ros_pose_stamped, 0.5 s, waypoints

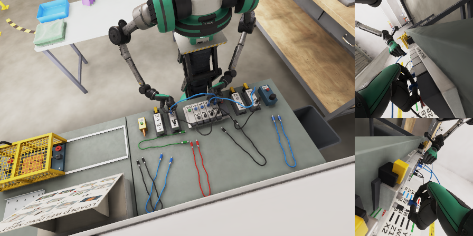R 325 -286 103, 97 9 -22, -9 100 0, 2, tips 18 34 107, 19 57 108, 6 45 63, -11 43 56, -22 42 51. L 327 -10 76, 95 -28 -15, 28 96 -2, 2, tips 18 -34 107, 18 -58 108, 7 -45 63, -10 -43 56, -22 -42 51. Base. Camera 832 -292 992, -46 3 -89, 25 96 -9
right_pose: {position: {x: 0.3254, y: -0.2860, z: 0.1032}, orientation: {x: -0.033, y: 0.781, z: 0.029, w: 0.623}}
right_gripper: {position: 0.0023}
right_thumb: {thumb_x: 0.0180, thumb_y: 0.0339, thumb_z: 0.1068}
right_index: {index_x: 0.0191, index_y: 0.0574, index_z: 0.1084}
right_middle: {middle_x: 0.0064, middle_y: 0.0450, middle_z: 0.0628}
right_ring: {ring_x: -0.0105, ring_y: 0.0429, ring_z: 0.0557}
right_little: {little_x: -0.0220, little_y: 0.0417, little_z: 0.0509}
left_pose: {position: {x: 0.3265, y: -0.0104, z: 0.0763}, orientation: {x: 0.101, y: 0.753, z: -0.097, w: 0.643}}
left_gripper: {position: 0.0023}
left_thumb: {thumb_x: 0.0180, thumb_y: -0.0338, thumb_z: 0.1070}
left_index: {index_x: 0.0183, index_y: -0.0576, index_z: 0.1081}
left_middle: {middle_x: 0.0067, middle_y: -0.0447, middle_z: 0.0629}
left_ring: {ring_x: -0.0103, ring_y: -0.0434, ring_z: 0.0558}
left_little: {little_x: -0.0225, little_y: -0.0423, little_z: 0.0507}
base: {forward: 0.0000, left: 0.0000, turn_left: 0.000}

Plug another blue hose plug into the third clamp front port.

right_pose: {position: {x: 0.3254, y: -0.2857, z: 0.1033}, orientation: {x: -0.032, y: 0.781, z: 0.029, w: 0.623}}
right_gripper: {position: 0.0000}
right_thumb: {thumb_x: 0.0190, thumb_y: 0.0409, thumb_z: 0.1038}
right_index: {index_x: 0.0201, index_y: 0.0483, index_z: 0.1024}
right_middle: {middle_x: 0.0064, middle_y: 0.0450, middle_z: 0.0629}
right_ring: {ring_x: -0.0103, ring_y: 0.0431, ring_z: 0.0557}
right_little: {little_x: -0.0214, little_y: 0.0414, little_z: 0.0517}
left_pose: {position: {x: 0.3112, y: -0.0047, z: 0.0827}, orientation: {x: 0.101, y: 0.753, z: -0.096, w: 0.643}}
left_gripper: {position: 0.0111}
left_thumb: {thumb_x: 0.0181, thumb_y: -0.0262, thumb_z: 0.1079}
left_index: {index_x: 0.0172, index_y: -0.0666, index_z: 0.1076}
left_middle: {middle_x: 0.0067, middle_y: -0.0437, middle_z: 0.0659}
left_ring: {ring_x: -0.0104, ring_y: -0.0424, ring_z: 0.0578}
left_little: {little_x: -0.0225, little_y: -0.0413, little_z: 0.0517}
base: {forward: 0.0002, left: 0.0000, turn_left: 0.000}
